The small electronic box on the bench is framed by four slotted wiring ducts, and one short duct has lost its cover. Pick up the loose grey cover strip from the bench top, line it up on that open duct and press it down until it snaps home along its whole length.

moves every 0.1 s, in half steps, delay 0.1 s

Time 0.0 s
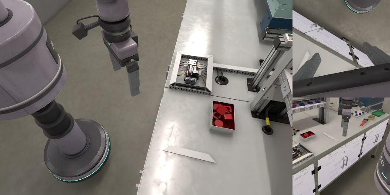C552 R483597345500600500449500586110e440463358

hold
R500504500
R500516500e500516500
R500530500e499530502
R500542500e500540500
R500550500e506546499
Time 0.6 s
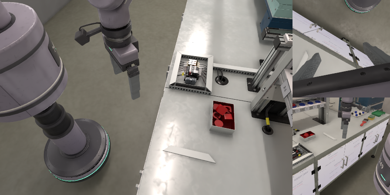C552 R483603345500600500449500586110e440469358

R500548500e504544498
R500540500e500538500
R500536500e497536500
R500538500e500540500
R500538500e500538500
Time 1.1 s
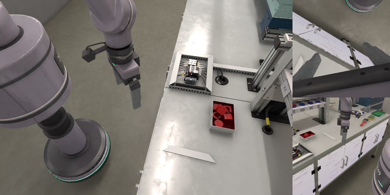C552 R483615345500600500449500586110e441481358

R500538500e500538500
R500538500e500540500
R500538500e497538500
R500528500e493534502
R500514500e493518502
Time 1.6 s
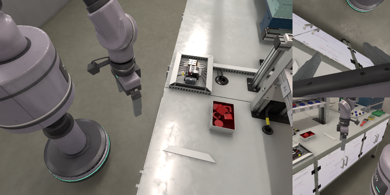C552 R483625345500600500449500586110e440491358

hold
hold
hold
hold
R508502493500502500460
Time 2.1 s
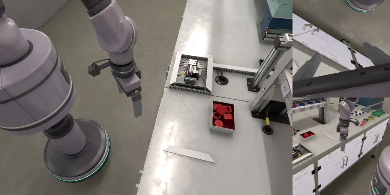C552 R483626345500600500449500586110e440492358

R517502485500506500460
R534502470500514500460
R548502459500520497500
R562502447500528497460
R571500439500534497470
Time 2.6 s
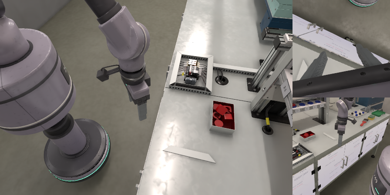C552 R494626336501600500464500593057e444498353

R575500437498538496500
R574502439498542496500
R571504439499542494500
R571506439499542494500
R570506441499538494500
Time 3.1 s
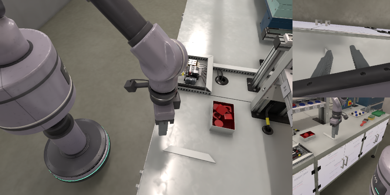C552 R514627319503600500502500600046e451514345

R569506445499534494500
R560508453498526496500
R548510462498520496500
R533508475498512496500
R520506485500506497500
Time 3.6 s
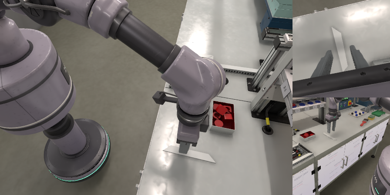C552 R528628307504600499524500597046e457534340

hold
R504502498
hold
hold
R503508500
R503518500
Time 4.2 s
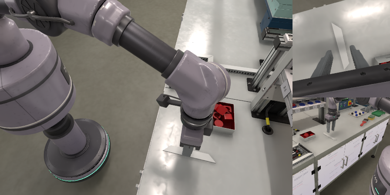C552 R529629306505600499525500597046e457537340

R503530500
R503538500
R502540501
R500536500
R498530499
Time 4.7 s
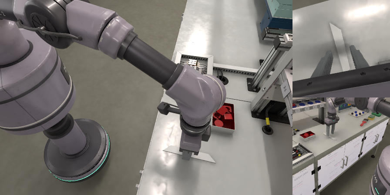C552 R529639307505600499525500597046e458545340

R500522500
R500514500
R500508500
hold
hold
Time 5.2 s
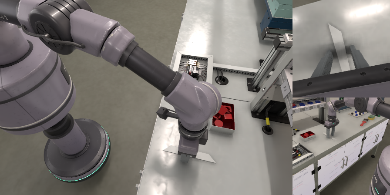C552 R529643307505600499525500597046e458547339

R501500498
hold
hold
R500502500500498500486
R502504501
hold
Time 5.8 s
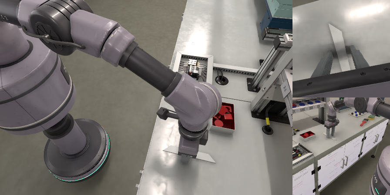C552 R529643306505600499525500597046e458548339

hold
hold
hold
hold
R500500500500500500468
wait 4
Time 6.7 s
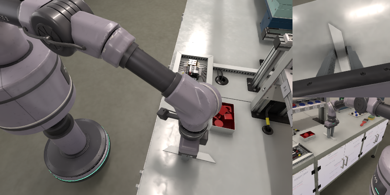C552 R529643307505600499524500597023e458548339

hold
R500494500
R500484503
R501466511
R505444527
R508436547
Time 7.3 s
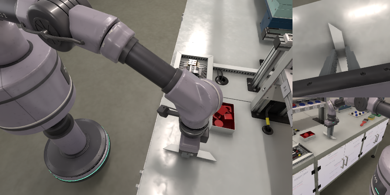C552 R530638308506600499525500597023e458540341

R513440571
R514452588
R515464596
R516476602
R518486603
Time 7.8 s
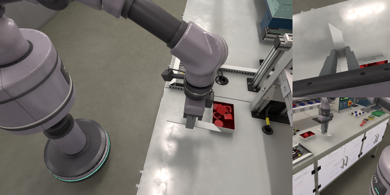C552 R534624330505600498525500597023e459526354

R518494603
R512500601
R511508593
R509516581
R509524566
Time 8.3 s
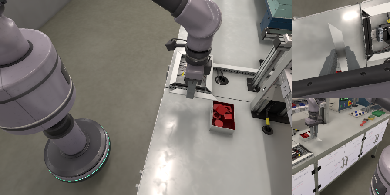C552 R538624357505600498525501597023e462525368

R508528547
R506526528
R502522514
R501512506
hold
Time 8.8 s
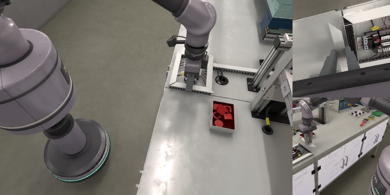C552 R539631367505600499524500597023e463529372

hold
R501500498500502500500
hold
hold
R499502507
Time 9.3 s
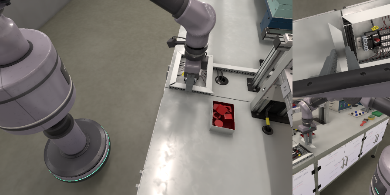C552 R539631367505600499525500597023e463530372

R500506516
R503510522
R503514525500498500500
R504514524
R502514520
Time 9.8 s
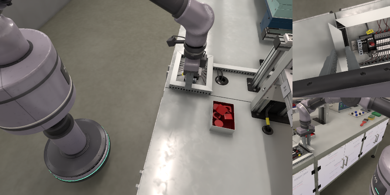C552 R540634372505600499524500597023e464532375

R498514512
R499514504
R500512503
R502510501
R502508501
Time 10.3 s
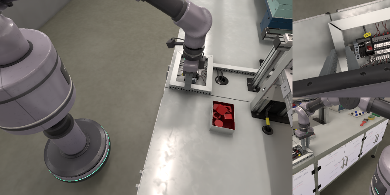C552 R540638374505600499525500597023e465535376

R500506500
R500508500498500499500
R502510501
R502510501
R503512500
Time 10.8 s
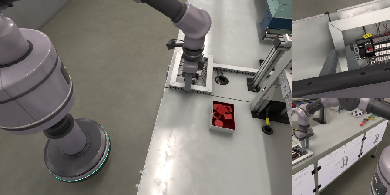C552 R540639375505600498525500597023e465536376

hold
hold
R503510500
R500506500
hold
hold
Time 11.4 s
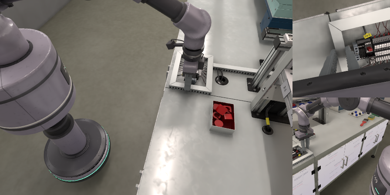C552 R540639375505600498525500597023e465535376

R500500500
hold
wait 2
R500500500500500500514
R500500500500500500508
hold
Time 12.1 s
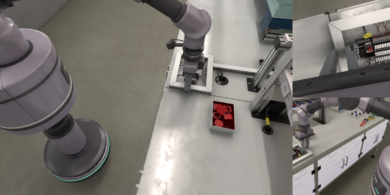C552 R540639375505600499525500597023e465535376

hold
hold
hold
hold
R500496500
R500488500
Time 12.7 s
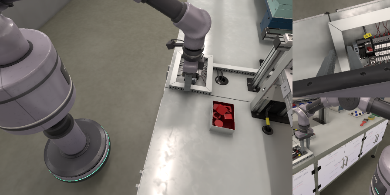C552 R540639375505600498525500597031e465535376

R500470500
R500450500
R500432500
R500422500
R500426500
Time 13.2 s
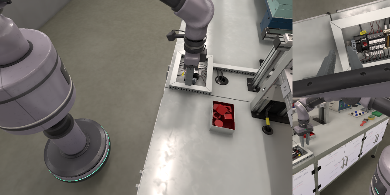C552 R540626375506600498525500597031e462525376

R500436500
R500452500
R498470499
R500484500
hold
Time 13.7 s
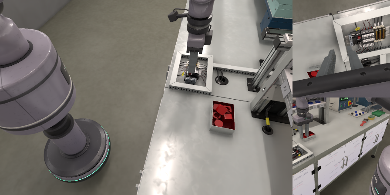C552 R540612374506600498525500597031e460519376

hold
hold
hold
hold
hold
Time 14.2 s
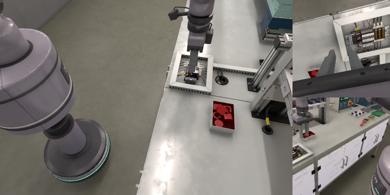C552 R540612375505600498525500597031e460520376

hold
hold
hold
hold
hold
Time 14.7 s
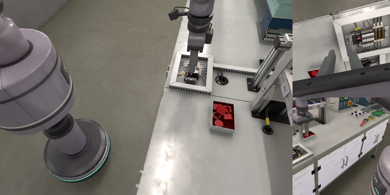C552 R540612375505600498525500597031e460520376

done
